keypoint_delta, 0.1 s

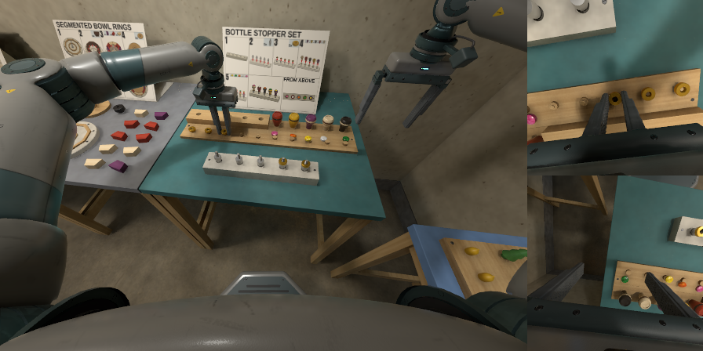R 353 321 439, -1 100 0, -99 -1 12, 128. L -153 446 546, 0 100 0, -99 0 13, 26. Base. Camera 469, 0 80 59, 100 0 0

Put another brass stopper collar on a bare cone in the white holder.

R500500500 L500496500525500497474500503 B500500500
